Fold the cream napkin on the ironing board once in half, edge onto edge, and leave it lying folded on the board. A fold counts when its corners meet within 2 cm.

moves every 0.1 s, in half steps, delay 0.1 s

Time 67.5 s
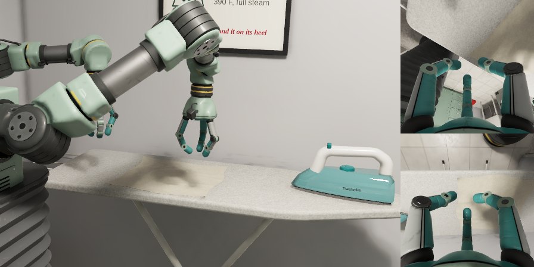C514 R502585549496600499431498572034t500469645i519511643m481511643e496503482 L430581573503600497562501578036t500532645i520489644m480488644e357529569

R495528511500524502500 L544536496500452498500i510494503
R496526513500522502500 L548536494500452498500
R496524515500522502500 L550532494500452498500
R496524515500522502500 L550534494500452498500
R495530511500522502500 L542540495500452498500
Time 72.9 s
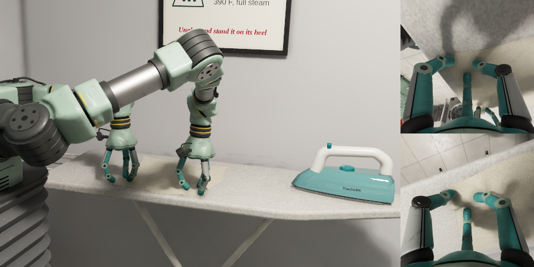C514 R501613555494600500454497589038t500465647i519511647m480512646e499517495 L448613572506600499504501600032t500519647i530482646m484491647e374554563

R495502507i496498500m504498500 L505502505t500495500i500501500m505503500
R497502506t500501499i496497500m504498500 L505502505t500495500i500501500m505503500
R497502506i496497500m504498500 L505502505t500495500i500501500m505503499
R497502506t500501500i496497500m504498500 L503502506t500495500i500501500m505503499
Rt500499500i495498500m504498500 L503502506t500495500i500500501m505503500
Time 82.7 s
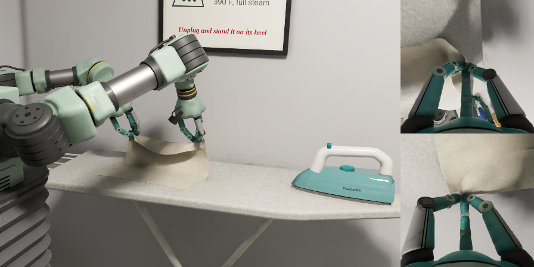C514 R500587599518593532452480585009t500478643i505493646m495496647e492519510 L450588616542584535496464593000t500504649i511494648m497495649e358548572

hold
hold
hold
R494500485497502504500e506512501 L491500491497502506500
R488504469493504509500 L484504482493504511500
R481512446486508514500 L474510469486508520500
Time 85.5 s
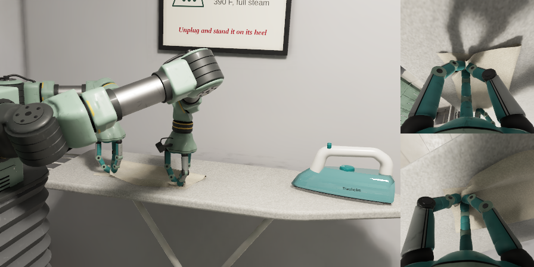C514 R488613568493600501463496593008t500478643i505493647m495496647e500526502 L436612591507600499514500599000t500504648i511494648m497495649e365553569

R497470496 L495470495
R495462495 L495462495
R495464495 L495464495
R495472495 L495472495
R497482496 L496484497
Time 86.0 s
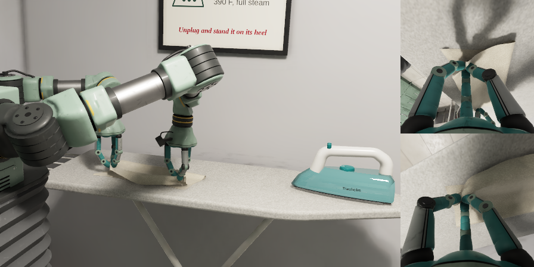C514 R488608567493600501463496593008t500478643i505493647m495496647e500524500 L436607591507600500514500599000t500504648i511494648m497495649e364550570

R498490498
hold
hold
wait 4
R498508498 L496504497
R498518498 L496510499
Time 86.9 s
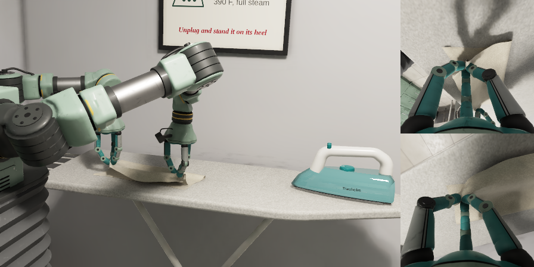C514 R488606567493600501463496593008t500478643i505493647m495496647e500523500 L436605590507600499514500599000t500504648i511494648m497495649e364549569

R498520502 L501514504
R501516508 L503514510
R502512514 L508514513
R502512516 L506516513
R502512516 L506516511
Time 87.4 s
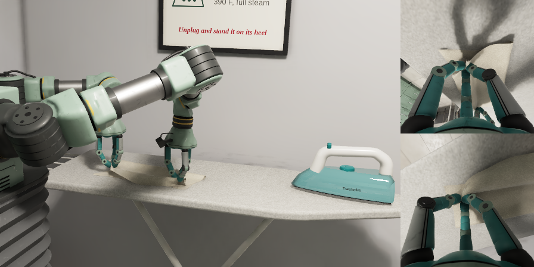C514 R488610568493600501463496593008t500478643i505493647m495496647e500525502 L437608592507600499514500599000t500504648i511494648m497495649e366551569

R500510514 L503516510
R499508508 L503512506
R499504504 L500506502
hold
L496498499
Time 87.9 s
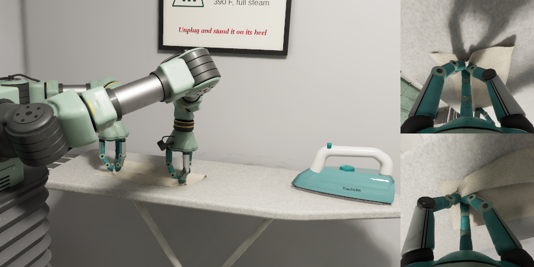C514 R489613571493600501463496593008t500478643i505493647m495496647e499526505 L438612594507600499514500599000t500504648i511494648m497495649e369553567

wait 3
Rt500501500i481497489m519493489 Lm519514486
R497498496t500498501i491502494m508499494 L495498495t500495494i491505493m509508491
R497498492t500492502i510513499m489510499 L493498493t500515498i506496498m489497497
R498498488t500488503i524521500m475518500 L489498491t500525499i517490499m475489498
R500496486i525521502m476518501 L487496490t500528500i520488501m473486499
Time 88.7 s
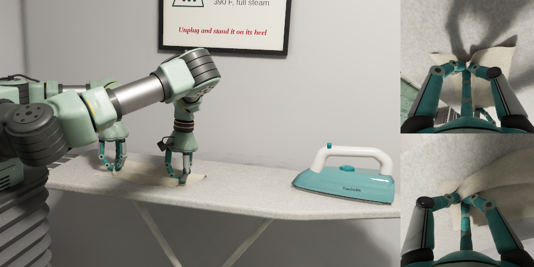C514 R489613571493600501463496593013t500473645i508499645m492501646e499527505 L438612594507600499514500599007t500512646i512493645m493495646e369553567

R500496484i517515501m482514500 L484496488t500518500i515491501m481490500
R500496482t500497501m489510500 L482496488i506496500
R500498482m492507500 L482498488m498499500
R501498480i501501500m497502500 L482498488
R502498482m501499500 L482500488
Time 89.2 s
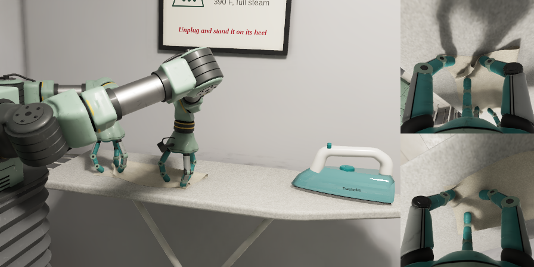C514 R489613568493600501463496593054t500466647i529517646m468519646e500526502 L435612592507600500514499599053t500535647i530483646m470483646e364553569

R500500482 L485500490
R498500488t500498500m502498500 L489500491
hold
Rm501498500
Rt500498501m501498501
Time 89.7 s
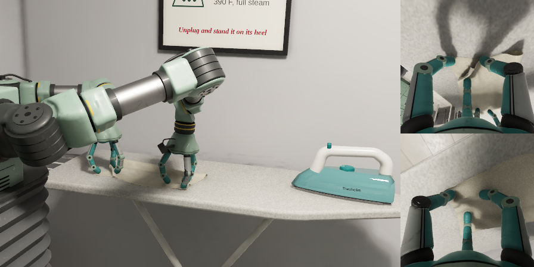C514 R490613566493600501463496593053t500466646i529517646m470518646e501526500 L433613591507600499514500599053t500535647i529483646m470483646e361553571

hold
Rm501498501
L500496498
L502488498501500496500
L508484501503500494500
Rm500498500 L519482506507500491500
L529488508507500491500
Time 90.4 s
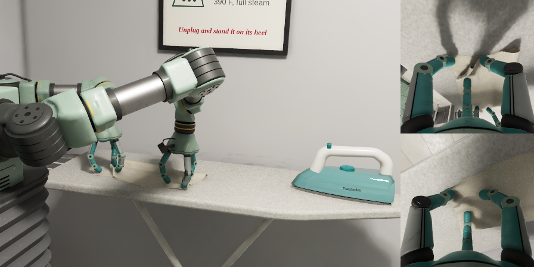C514 R490613566493600501463496593053t500465647i529517646m471518647e501526500 L434611591509600500514498599053t500535647i529483646m470483646e361553571

L535494507505500491500
Rt500499500 L531500506
Rm500498499 L525504505502500498500
L517504504
Rt500499500
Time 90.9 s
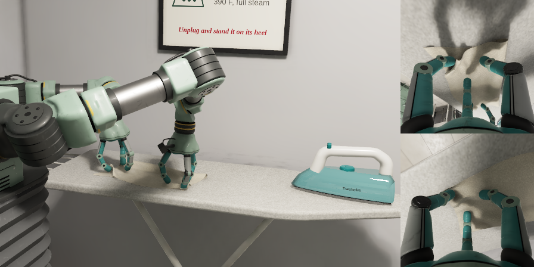C514 R490613566493600501463496593052t500465647i529517646m471516646e501526500 L442611593513599503513495599053t500535647i529483646m470483646e366553569

Rm499499500
Rm499500500
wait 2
Rm499501501 L499496496
L501496494
L505494491
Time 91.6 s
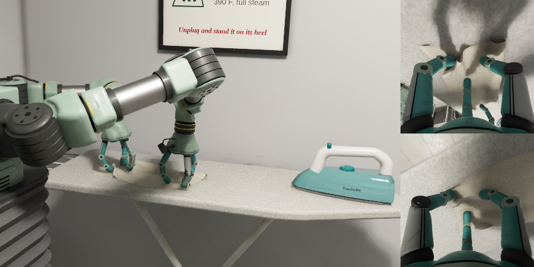C514 R490613565493600501463496593052t500466646i529517646m471516646e501526500 L443611593513599503513495599053t500535647i529483646m470483646e368554567

Rm498501501
L499498496
Rm498502501 L498500498
L496502499
Rt500499501 L498502498
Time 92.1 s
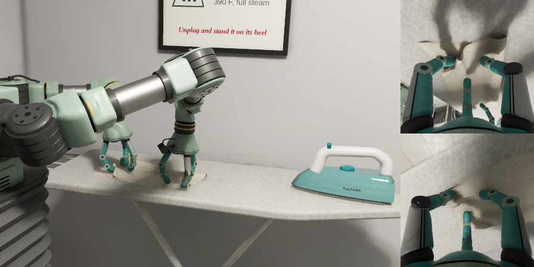C514 R490613565493600501463496593052t500465646i529517646m471516646e501526500 L444611593513599503513495599053t500535647i529483646m470483646e369553567

L496502499
L494502497
L489502495
Rm498502500 L485502496
L483502494i501500501
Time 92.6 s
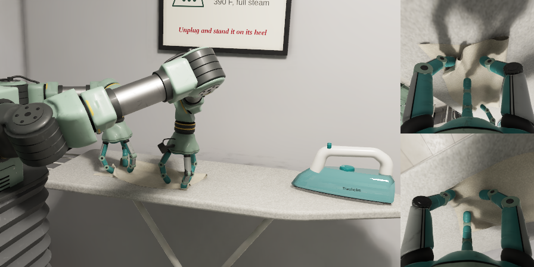C514 R490613565493600501463496593052t500466647i529517646m470517647e501526500 L443612593513599504513495599052t500535647i529483646m470483646e368554567

Rt500498500 L483502494
L485502494i503499501
L487500496i505498502
Rm499501501
L496500497i507497502
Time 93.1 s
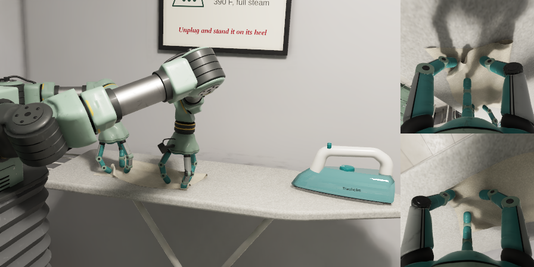C514 R490613565493600501463496593053t500465647i529517646m470518646e501526500 L440612592513599504513495599050t500535647i526485645m470483646e365554569

Li507497502
Li508496502
Li508496502
L494500497i509496502
L487502496i509495502
L481502494
L477502493i508495503
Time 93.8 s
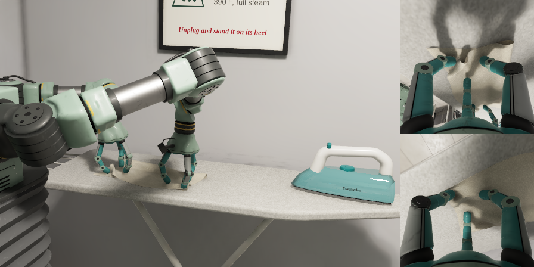C514 R490613565493600501463496593053t500465647i529517646m470518647e501526500 L440612592513599504513495599052t500535647i529484646m470483646e364554570

L475502491
L474504489i509496503
Rt500499501m499501501 L474504487i509495502
L476504485
L480504484i510494502
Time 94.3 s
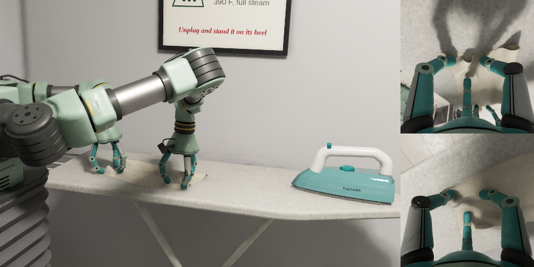C514 R490613565493600501463496593053t500465647i529517646m470518647e501526500 L435612590513599504513494599052t500535647i528484646m470483646e359554572

Rm499500500 L484504486
Rt500499500 L488504487
Li510493502
L493504495i511493502
hold
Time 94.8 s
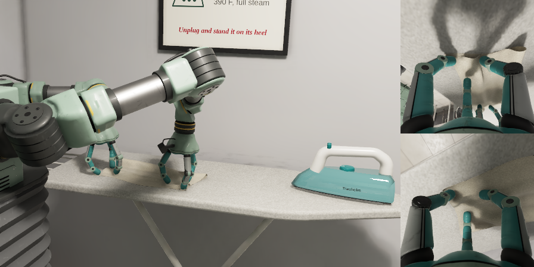C514 R490613565493600501463496593053t500465647i529517646m470517647e501526500 L433612588513599504514494599052t500535647i529484646m470483646e356554574

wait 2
Li511493503
R498498498
R498486498 L496490499
R498468498 L496472497i511493502
R496436499m501500500 L494440497
R493406495t500501500m501500500 L493408495i501499500
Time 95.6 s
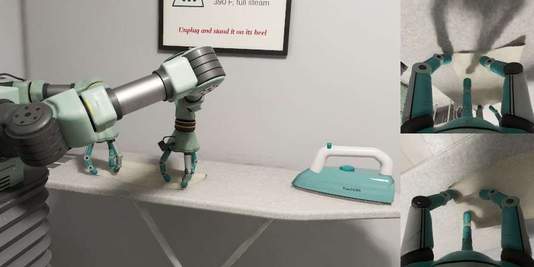C514 R490610565493600501463496593054t500465647i529517646m469517647e501525500 L433610588513599503513495599059t500535647i538478649m470483646e356553574

R488384483 L483386490i493504499
R480374472e488446467 L471378482i491505498
R475380461 L460382475i493505498
R470392458 L454394474
R473416461 L458418475
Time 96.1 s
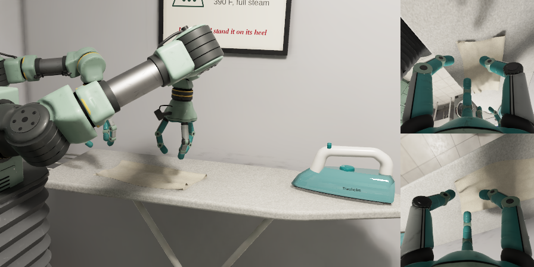C514 R487586561493600502463496593053t500466647i529517646m470517647e499514492 L428587585513599504513494599054t500535647i531482647m470483646e352539574

R478440469 L465444480
R485466480 L478468487
hold
hold
hold
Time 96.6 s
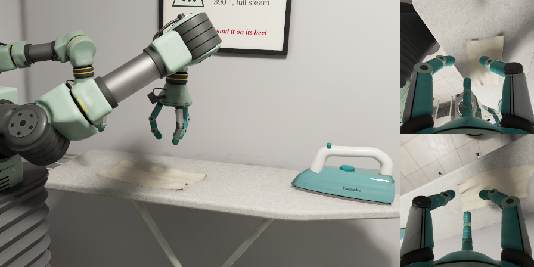C514 R484577556493600501463496593053t500466647i529517646m470517647e498507486 L423577582513599504513495599053t500535647i530483646m470483646e346531574

hold
hold
hold
hold
hold
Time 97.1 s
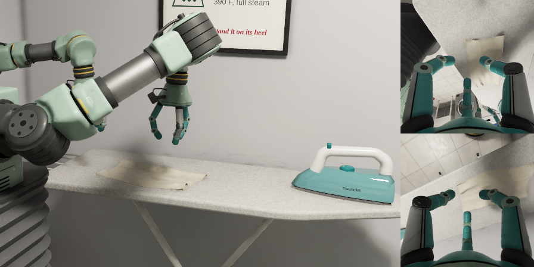C514 R484577556493600501463496593053t500466647i529517646m470517647e498507486 L423577582513599503513495599053t500535647i530483646m470483646e346531574

hold
hold
hold
hold
hold
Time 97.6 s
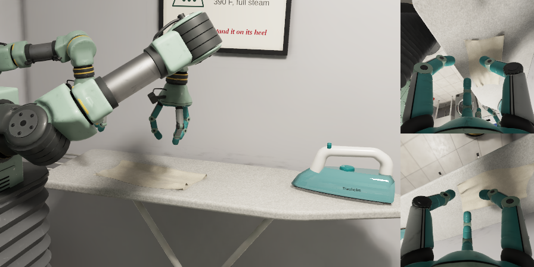C514 R484577556493600501463496593053t500466647i529517646m470517647e498507486 L423577582513599503513495599053t500535647i530483646m470483646e346531574

done
